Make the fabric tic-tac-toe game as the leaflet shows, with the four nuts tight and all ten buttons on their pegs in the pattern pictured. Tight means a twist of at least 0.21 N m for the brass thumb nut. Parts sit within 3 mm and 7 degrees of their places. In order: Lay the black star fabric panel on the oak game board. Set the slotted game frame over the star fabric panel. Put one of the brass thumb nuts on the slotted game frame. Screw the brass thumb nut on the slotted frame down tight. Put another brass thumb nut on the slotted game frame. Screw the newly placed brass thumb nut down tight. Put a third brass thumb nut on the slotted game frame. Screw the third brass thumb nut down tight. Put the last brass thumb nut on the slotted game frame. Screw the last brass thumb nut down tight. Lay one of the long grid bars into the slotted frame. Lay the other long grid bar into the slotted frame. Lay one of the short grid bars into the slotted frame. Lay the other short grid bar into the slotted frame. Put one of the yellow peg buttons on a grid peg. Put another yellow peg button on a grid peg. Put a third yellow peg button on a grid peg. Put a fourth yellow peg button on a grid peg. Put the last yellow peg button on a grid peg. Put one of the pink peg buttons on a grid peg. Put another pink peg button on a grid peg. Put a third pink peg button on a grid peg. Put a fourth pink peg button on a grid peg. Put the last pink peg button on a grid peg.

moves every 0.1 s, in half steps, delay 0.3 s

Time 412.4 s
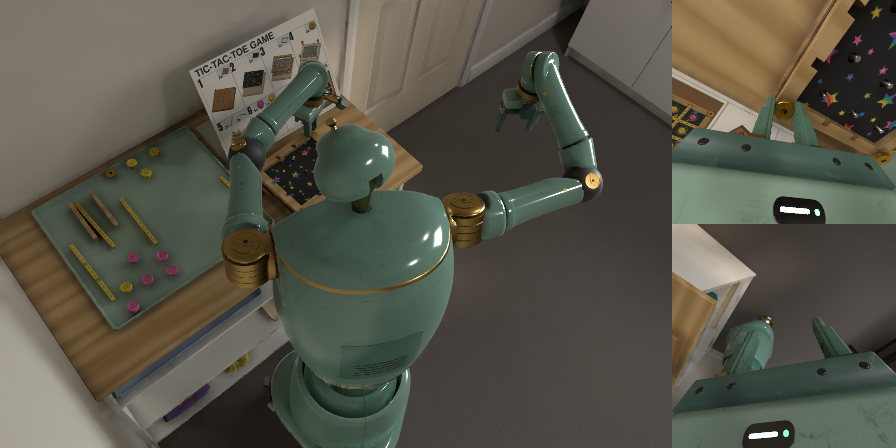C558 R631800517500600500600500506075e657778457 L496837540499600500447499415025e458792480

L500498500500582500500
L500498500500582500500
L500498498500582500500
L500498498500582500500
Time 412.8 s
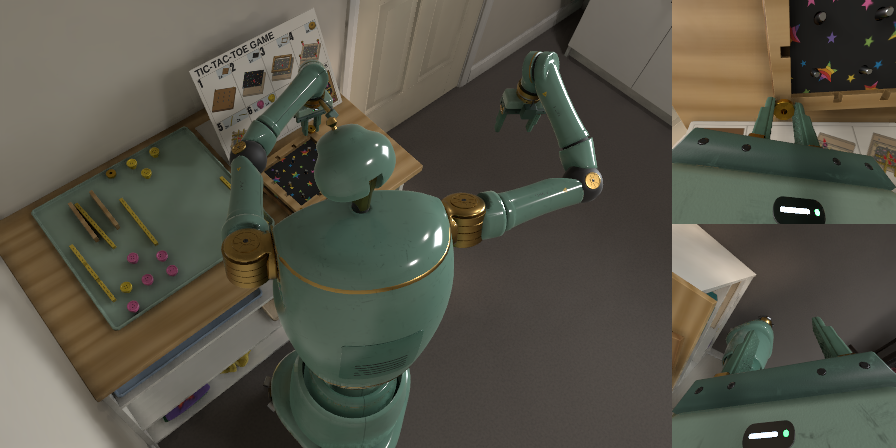C558 R632800517500600500600500506075e657778457 L496837540499600500409499459025e459795480

L500498498500582500500
L500498498500580500500
L500498498500580500500
L500498498500582500500
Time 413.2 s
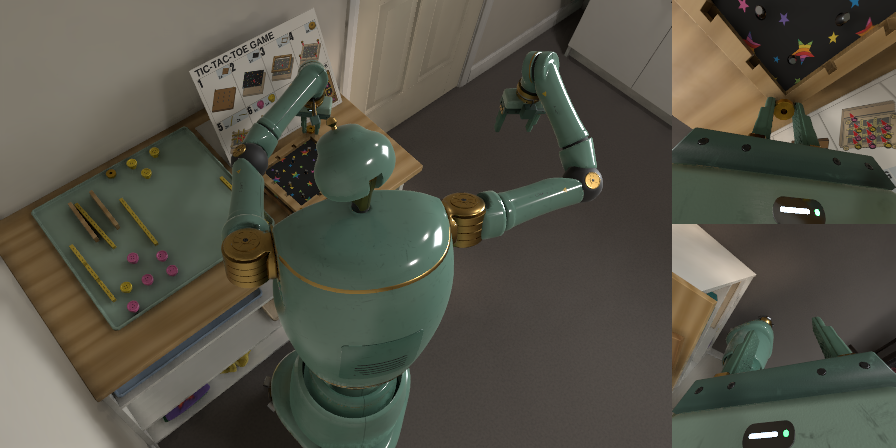C558 R631800517500600500600500506075e657778457 L496837540499600501402499518025e459797480

L500498498500576500500
L498498498500548500500
L498498498500518500500
hold
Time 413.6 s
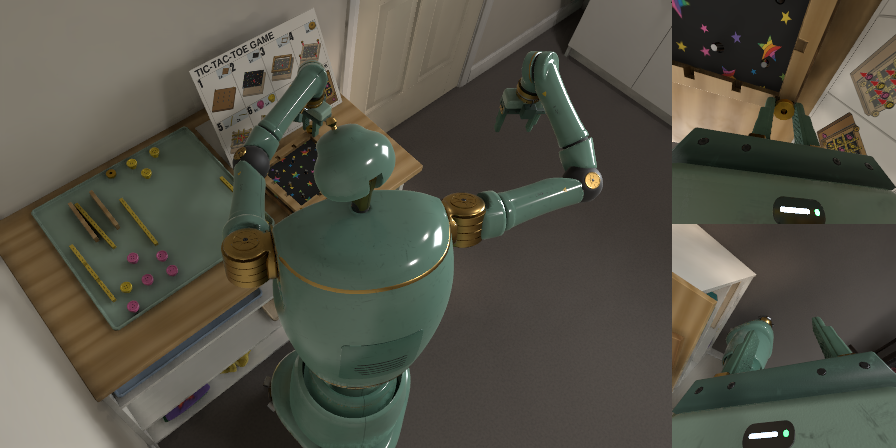C558 R631800517500600500600500506075e657778457 L496837540500600501429499570025e460799479

L500498498500500500500
L500498498500500500514
hold
hold
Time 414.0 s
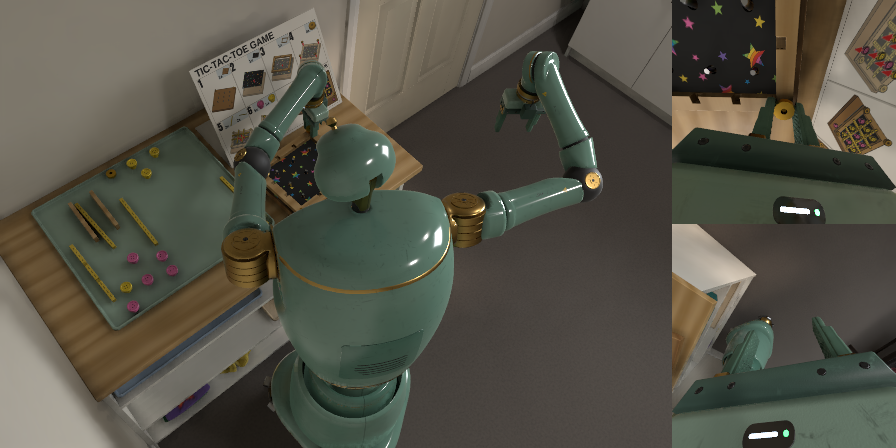C558 R632800517500600500600500506075e657778457 L496837540500600501446499584025e460799479

hold
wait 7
L500498500500486500500
L500498500500462500500
L500500500500444500500
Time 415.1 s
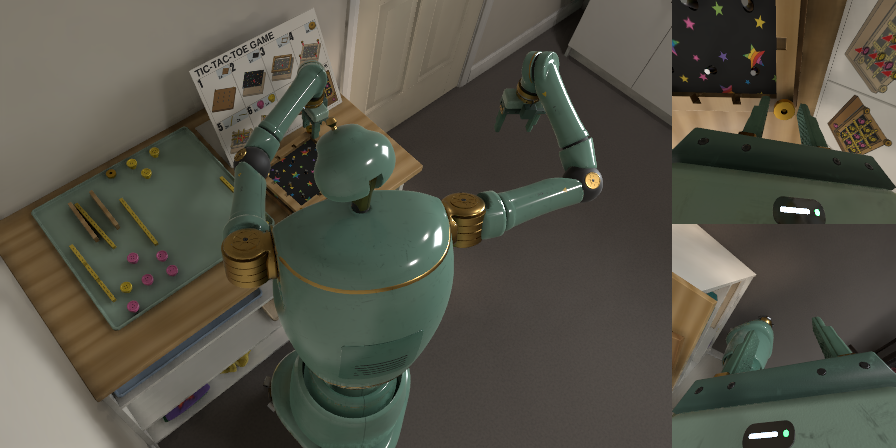C558 R631800517500600500600500506075e657778457 L496837540500600501445499584039e461799479

L498500498500436500500
L498498498500436500500
L500498498500438500500
L500498500500436500500
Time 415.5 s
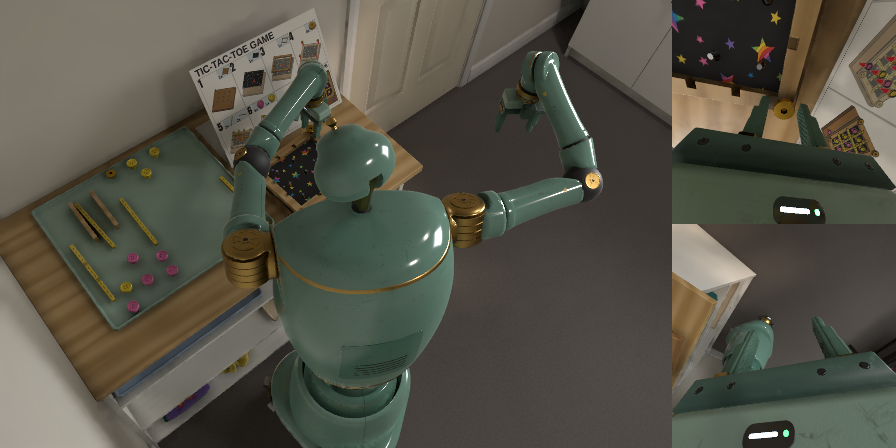C558 R631800517500600500600500506075e657778457 L496837540500600501427499569039e460799479

L498498500502436500500
L498498500502438500500
L500500498500438500500
L500500498500436500500
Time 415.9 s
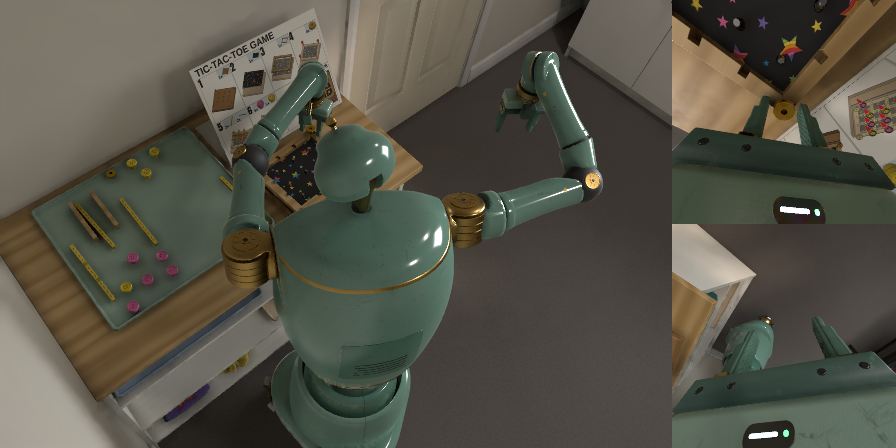C558 R631800517500600500600500506075e657778457 L496837540499600501404499528039e460797480

L500498498500436500500
L500498498500438500500
L500498500500438500500
L500498500500438500500
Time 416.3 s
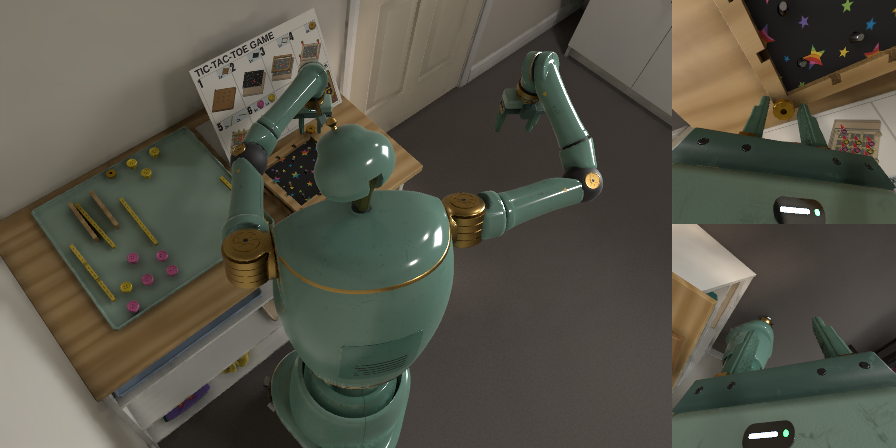C558 R632800517500600500600500506075e657778457 L496837540499600501402499482039e459796480

L500498498500436500500
L500498498500436500500
L500498498500438498500
L500500500500438500500
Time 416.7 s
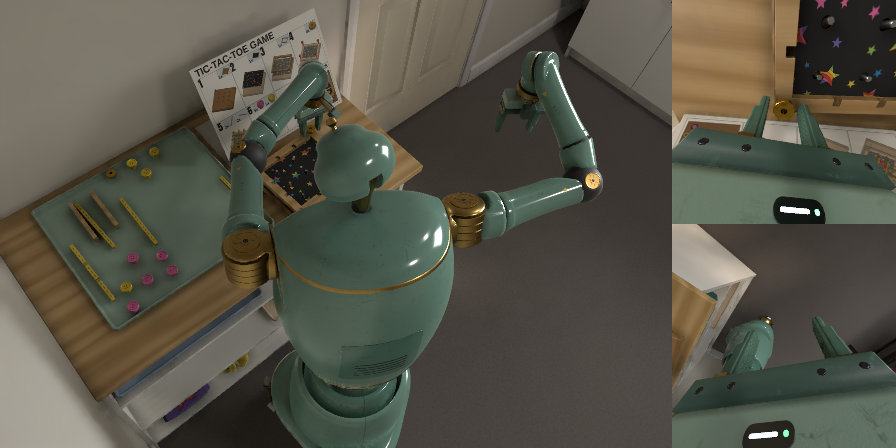C558 R631800517500600500600500506075e657778457 L496837540499600500420499440039e459794480

L498500500500436500500
L500498498500436500500
L500498498500438500500
L500498500500438500500
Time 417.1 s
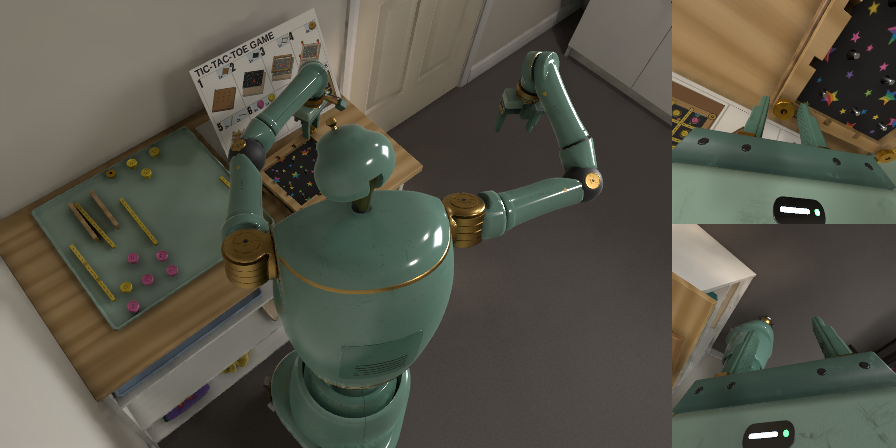C558 R631800517500600500600500506075e657778457 L496837540499600500455499411039e458793480

L500498498500436500500
L500498498500436500500
L498498498500438500500
L500498500500438500500
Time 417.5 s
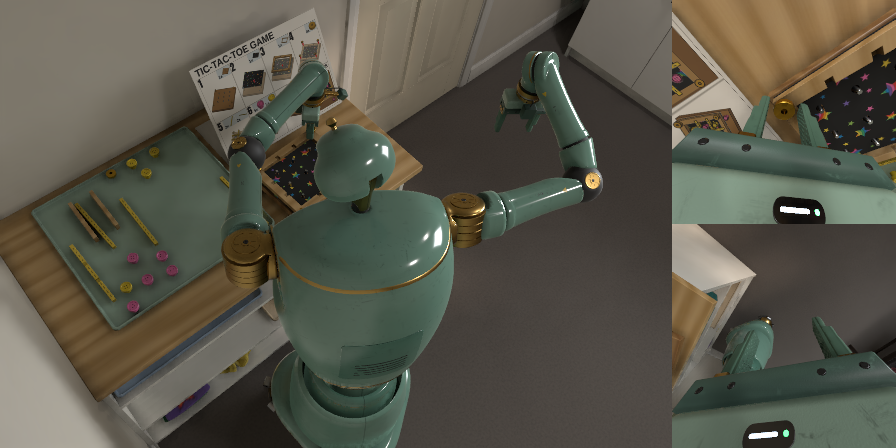C558 R631800517500600500600500506075e657778457 L496837540499600499500499400039e458791480

L500498500500452500500
L500500498500476500500
hold
hold
